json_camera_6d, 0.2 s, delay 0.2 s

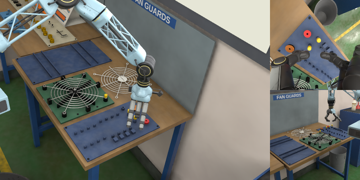R 17 112 1557, -12 80 59, -16 57 -80, 31, tips 0 -28 158, 30 125 157, 0 26 160, -30 124 158. Camera 1164, 11 -77 -63
{"arm": {"position": [0.017, 0.112, 1.557], "rotation": [0.980, 0.190, -0.056, -0.158, 0.575, -0.803], "gripper": 0.031, "thumb": [0.000, -0.028, 0.158], "index": [0.030, 0.125, 0.157], "middle": [0.000, 0.026, 0.160], "ring": [-0.030, 0.124, 0.158]}}

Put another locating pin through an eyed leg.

{"arm": {"position": [0.035, 0.158, 1.568], "rotation": [0.981, 0.184, -0.062, -0.159, 0.576, -0.802], "gripper": 0.030, "thumb": [0.000, -0.028, 0.157], "index": [0.030, 0.125, 0.157], "middle": [0.000, 0.026, 0.160], "ring": [-0.030, 0.125, 0.157]}}
